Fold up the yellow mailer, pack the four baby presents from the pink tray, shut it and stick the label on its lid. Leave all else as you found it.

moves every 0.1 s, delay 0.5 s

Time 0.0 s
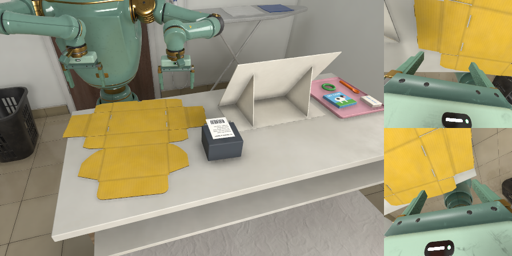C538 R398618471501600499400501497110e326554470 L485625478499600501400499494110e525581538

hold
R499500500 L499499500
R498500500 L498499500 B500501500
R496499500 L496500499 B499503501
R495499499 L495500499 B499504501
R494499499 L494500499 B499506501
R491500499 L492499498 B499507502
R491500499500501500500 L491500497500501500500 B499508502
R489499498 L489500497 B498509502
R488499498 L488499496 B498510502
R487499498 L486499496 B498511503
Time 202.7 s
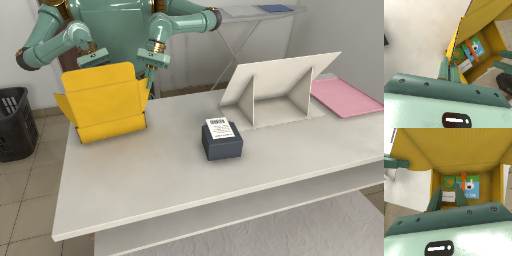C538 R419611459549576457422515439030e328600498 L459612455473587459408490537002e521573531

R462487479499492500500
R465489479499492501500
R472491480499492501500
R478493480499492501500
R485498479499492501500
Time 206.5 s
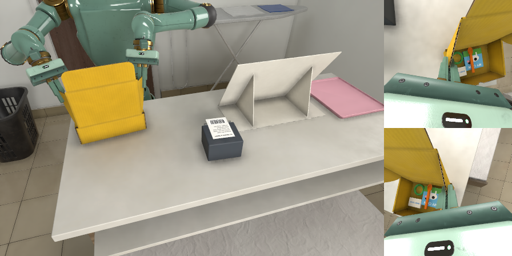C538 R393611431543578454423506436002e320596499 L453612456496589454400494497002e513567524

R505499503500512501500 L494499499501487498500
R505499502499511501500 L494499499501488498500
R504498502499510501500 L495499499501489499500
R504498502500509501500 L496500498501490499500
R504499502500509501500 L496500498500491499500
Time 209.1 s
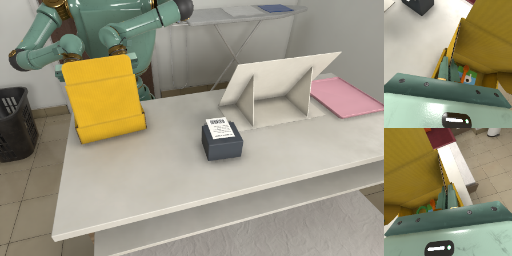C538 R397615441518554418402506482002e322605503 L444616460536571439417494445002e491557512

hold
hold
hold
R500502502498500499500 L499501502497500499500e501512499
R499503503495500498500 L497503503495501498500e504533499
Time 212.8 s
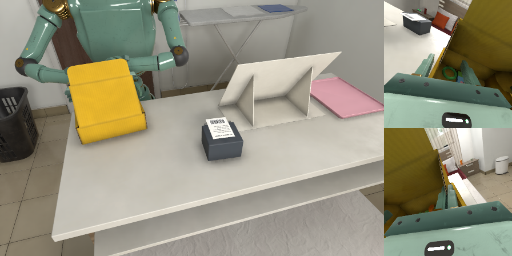C538 R394628449524499403404516476002e312619520 L439628470546521414415484450064e484615528

L511495508506504506500e517503511
L512495508506504506500e517502512
L512495507506504507500e518502512
L512494507506504507500e517502513
L512493507507505507500e517500512
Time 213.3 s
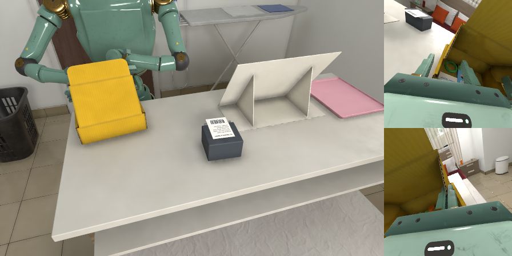C538 R394628449524499403404516476002e312619520 L440625478540529413414481453064e489620535

L511492506507505508500e519495508
L511492504508506509500
L511492503509506508500
L510491502509507508500
L510490500509508508500
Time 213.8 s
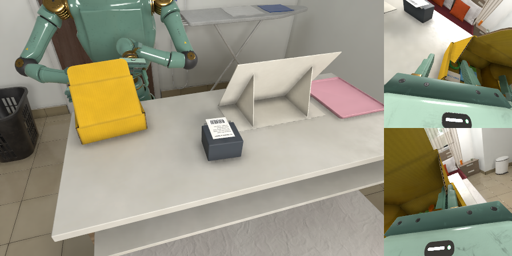C538 R394628449524499403404516476002e312619520 L446623482528544415413475458064e499621542

L511489499510509507500
L511488499510510507500
L509487498510510508500
L508486497511510508500
L507485496511510508500e519474503
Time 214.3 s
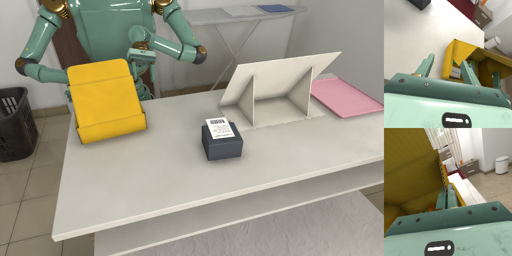C538 R394628449524499403404516476002e312619520 L452618484509560421412467465064e512613544

L505484495511510508500e516473501
L503481495512509506500
L500479495513508504500
L495476495514507502500
L491472496515506499500
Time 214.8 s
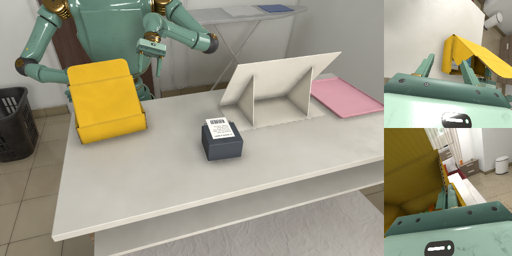C538 R394628449524499403404516476002e312619520 L457612483488573433412461473064e522603547

L487470496515505497500
L485471496515505497500
L483478495514504498500
L482487494512502497500
L479494493510500495500
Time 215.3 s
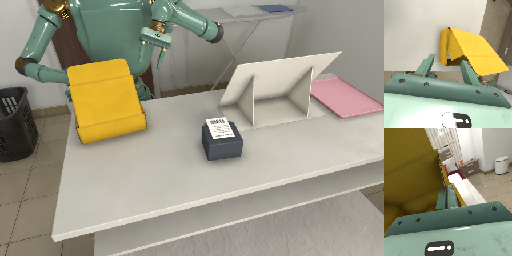C538 R394628449524499403404516476002e312619520 L457599479471586458411459478064e524584537

L473499492508498492500e467481476
L467501491507496491500
L464501491506495491500
L465500492505495491500
L467500493504496492500
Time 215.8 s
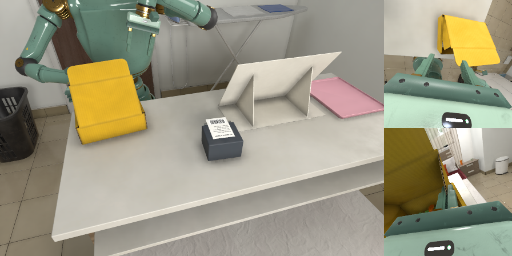C538 R394628449524499403404516476002e312619520 L448587476474595484408471474064e511566523

L472500494503497493500
L479502496503497495500e469494493
L484510497502498497500
L488521498
L493520499
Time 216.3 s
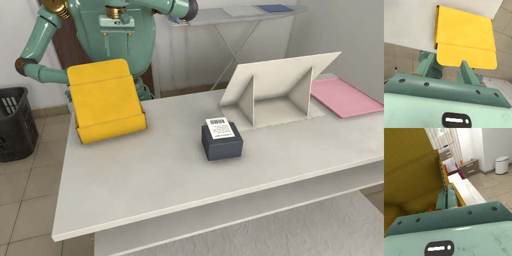C538 R394628449524499403404516476002e312619520 L430588471492600496407491465064e488554512

L497510500
hold
L500499501
hold
L500501501
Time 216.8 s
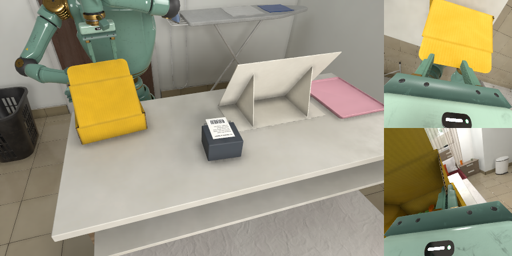C538 R394628449524499403404516476002e312619520 L420594469499600500408500461064e477557509

L499503503
L499504504498500499500
L498505505496500498500
L498506506495500498500
L497507506495500498500
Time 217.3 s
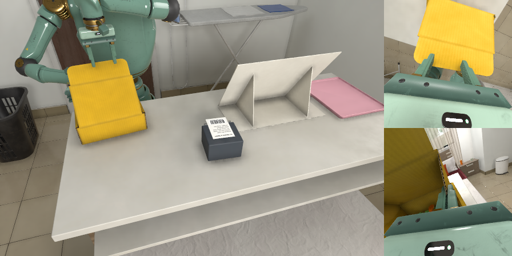C538 R394628449524499403404516476002e312619520 L420595469499600500408499461064e478557509

L498508507495500498500
L498509507494500497500
L498510506494500497500
L498512505494500497500e501510500
L499512504495500498500
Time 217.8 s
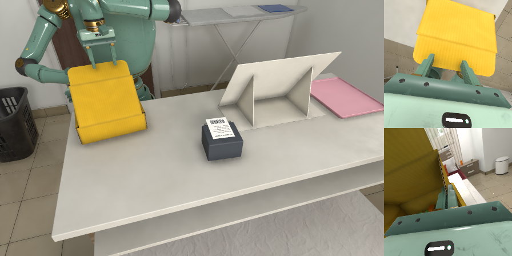C538 R394628449524498403404516476002e312620520 L419598472502600492408499461064e479558509

L500511502496500498500
L500508501497500498500
hold
hold
hold
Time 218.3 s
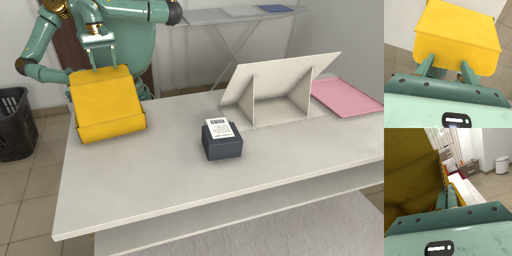C538 R394628449524498403404516476002e312619521 L418603474507598480408499461064e480562509

L501505500498501499500
L501509500496501499500
L501511499495500498500
L501511498494499497500
L501511498494500497500
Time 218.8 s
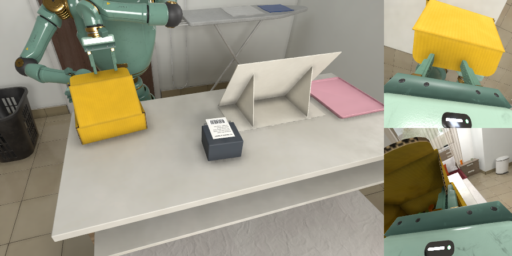C538 R394628449524499403404516476002e311619520 L417605474508597477408499461064e480562509

L502510497494500497500
L502510496494500497500
L502509496494500497500
L502508496494500498500
L502507496495500498500
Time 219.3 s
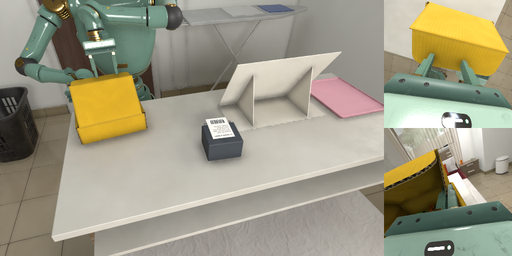C538 R394628449524499403404516476002e311619520 L418609474512594469408499461064e480564509

L502506496496500498500
L502506497497500498500
L502504498
hold
hold
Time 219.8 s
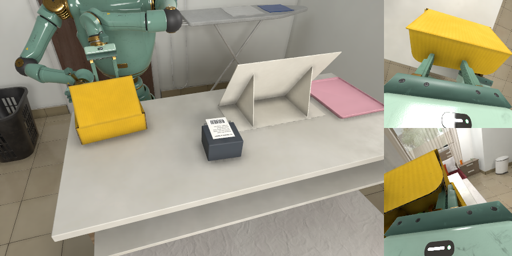C538 R394628449524499403404516476002e312619520 L418614472516589458408498462064e480567509

R500500501501500500526
hold
hold
hold
hold
hold
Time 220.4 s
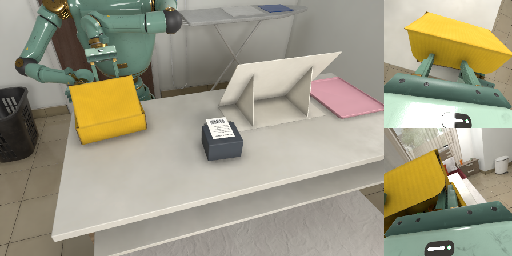C538 R394628449524499403404516476002e312619520 L418615471518587454408498462064e479568509

R499499507
R496499518
R494500526e490503511
R493500528e490503512
R490500520501499501500e486498510
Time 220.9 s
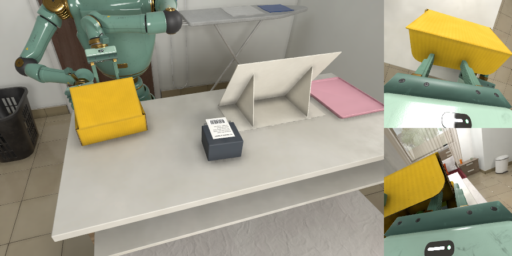C538 R394628449524500403404516476028e311619520 L419615471517587454408498462064e480568509

R484498507504497502500e479487504
R480496499507496503500e474478500
R479495496508495503500
R480496496509495503500
R480496496509495504500
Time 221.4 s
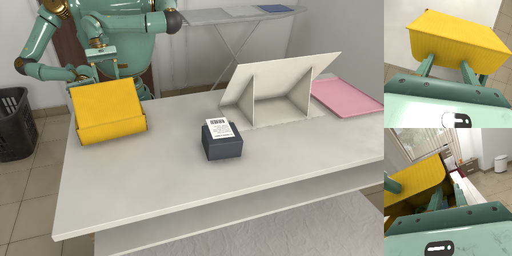C538 R391628460525501403404516476028e306620526 L419615471517587454408498462064e480568509

R482495495509495504500
R485495494510494504500
R489495494511494505500
R494494494511494505500
R497493493512493505500
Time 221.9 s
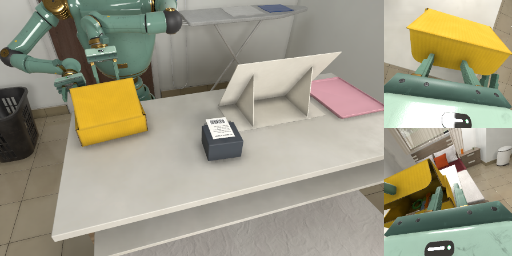C538 R380626459532516407406514470028e291606526 L419615471518587454408498462064e480568509

R499492491513493505500
R501491489513493505500
R501491487513492505500
R501491486514492506500
R501490486515492506500e508477482
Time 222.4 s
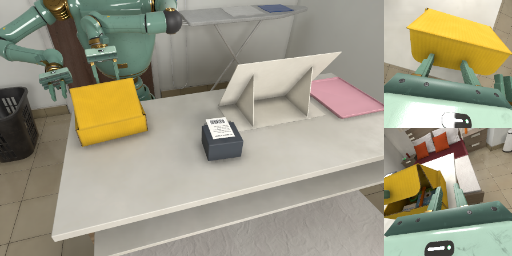C538 R373623456540537416408513462028e284591525 L419615471518587454408499462064e480568509

R501490486515492506500e510478481
R501490485515492506500
R502492486515492506500
R502493487515492506500
R507494487515492506500
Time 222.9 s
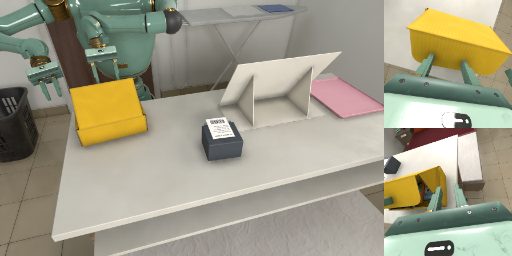C538 R373618450546558432413514453028e285582519 L419615471518587454408499462064e480568509

R514494487514492505500
R522495487514492505500
R528497487513492505500
R531498488512493505500
R531498490512494506500
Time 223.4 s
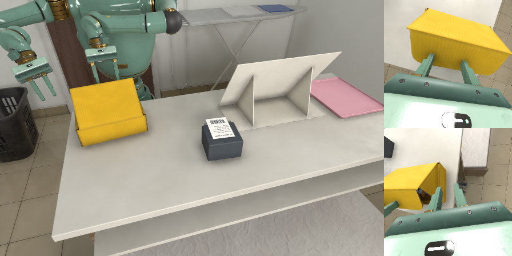C538 R374613441546580462419519444028e296572505 L419615471518587454408499462064e480568509

R531498494511494505500
R529499498509495504500
R527500501507496504500
R526502504505497503500
R527505507503498501500
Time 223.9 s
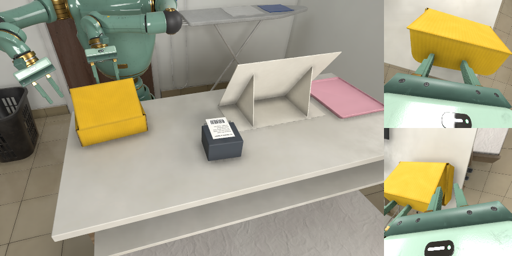C538 R388611433541591491426527438028e323567491 L419615471518587454408499462064e480568509

R527507508502499501500
R528508509502499501500
R529508511502499501500
R522506509502499501500
R510503504
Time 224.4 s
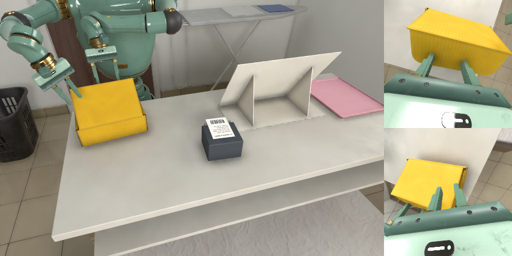C538 R403611433535593508430532436028e346566487 L419615471518587454408499462064e480568509

hold
R500499500
hold
R501502500499500500472
R502507501
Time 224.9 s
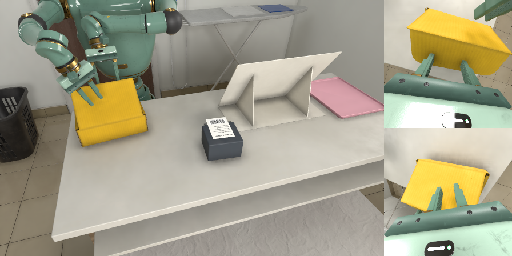C538 R417615438533593513431533436028e356567488 L419615471518587454408499462064e480568509

R504511501
R505513500
R505513500
R505511500
R503509501e505501502 L500502500
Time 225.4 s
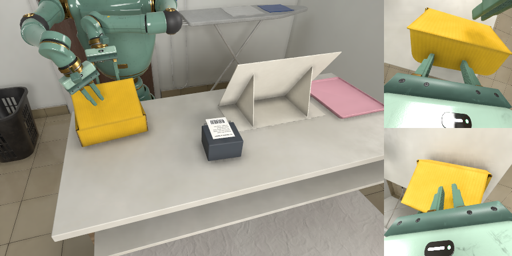C538 R418617438533594512431533436000e357568488 L419615471518587454408499462064e480568509

R501505502e499499500 L500505500499500499500
R499502502 L500506500498500499500
R499502502 L500507499497500499500
R499501502 L501507498497500499500
R499501502 L501508498497500499500
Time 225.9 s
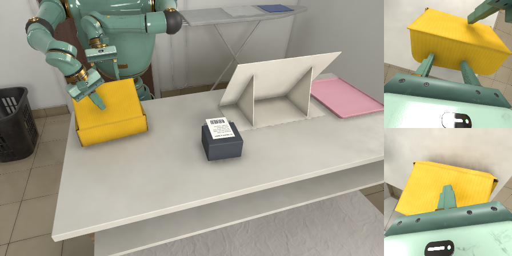C538 R420623438533593513431533436000e360571489 L419615471518587454408499462064e480568509

R499502502 L501508499496500498500e499510501
R499502503 L501508499496500498500
R498502503 L501508498496500499500
L501508498496500499500
R499502502 L501507497497500498500
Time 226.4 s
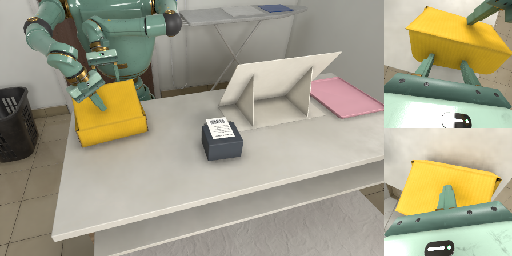C538 R420624439533594512431533436000e358571489 L419619471519585450408498462064e479571509

R499502502 L502506497497500498500
R499502502 L502505497497500499500
R500502502 L502504497497499499500
R500502502 L502503497
hold
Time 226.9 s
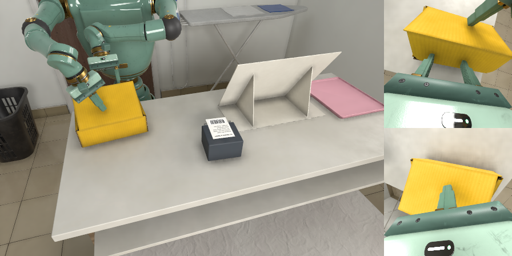C538 R419625440533593512431533436000e356571489 L419623471521581445407499462064e478575509

hold
hold
R499502502501500500500 L501502497498499499500
R499503502 L502503497497499499500
R499503503 L501504497497500499500
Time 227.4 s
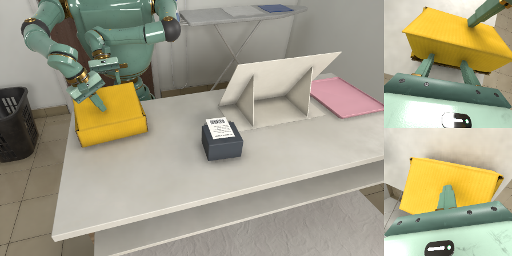C538 R419625440534593512431533436000e356572489 L419625470522578442407499462064e478576509

R499504503 L501504497497500499500
R499505503 L501504498496499498500
R499505503 L501504499495499498500
R499506503 L501504499496499499500
R499506503 L501503499496499499500
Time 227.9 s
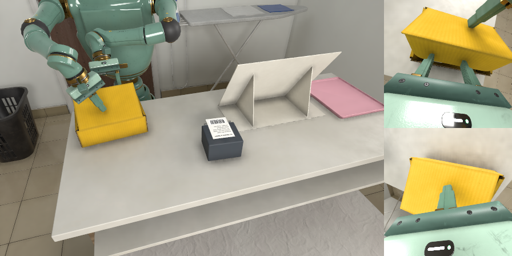C538 R419626441534593512431533436000e355572488 L420627469523577440407498463064e478578510

R499506503 L500503499496499498500
hold
R499505502 L501500498498500500500
L501499498
L501499498499499500500
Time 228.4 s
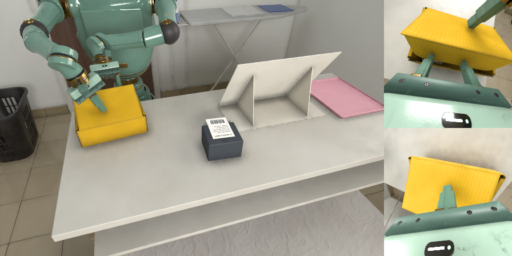C538 R419627441534593512431534436000e354573488 L419629470525572435407498462065e476579510

hold
hold
R499505503 L500499499
R498507504 L500500499
R498508505 L500500499
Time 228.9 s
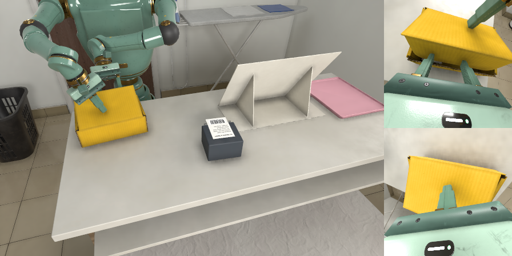C538 R419627441534593512431534436000e354573488 L419630470526570434407499463064e476580510

R498507505 L501499499
R498507505 L500498500
R498507505 L500497500
R498508505 L499494502
R498508505 L498492503
R498507504 L497490505
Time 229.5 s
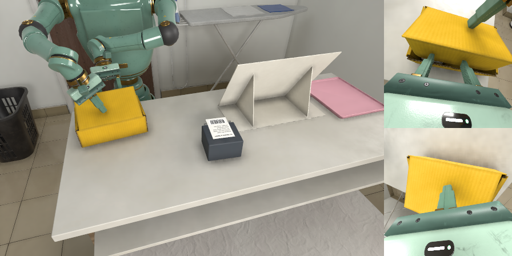C538 R419628442534593512431534436000e353573488 L419631470526570434407499463064e476580510

R499505503 L496489508
R499503503 L496487509
L497488509
R499502502 L498493505
hold
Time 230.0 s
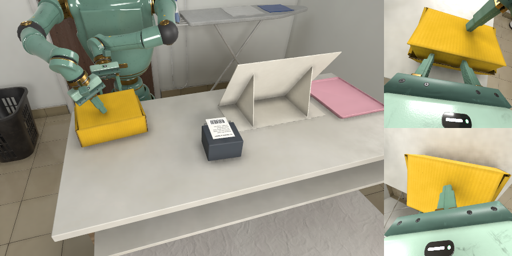C538 R418629443534593512431534436000e351574488 L419629472526570433407498462064e475579509

hold
L500500501
hold
R500503501
R499504502
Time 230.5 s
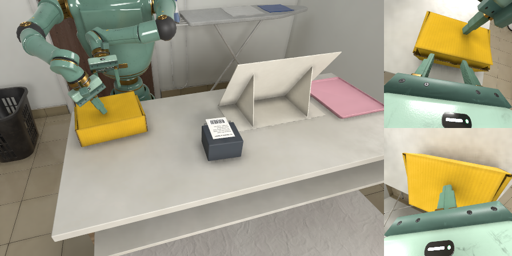C538 R418631444534593512431533436000e350575488 L417624475526570433408498462064e473574508

R499505502
R499505502
R499505502
R499505502
R500504502
R500503502
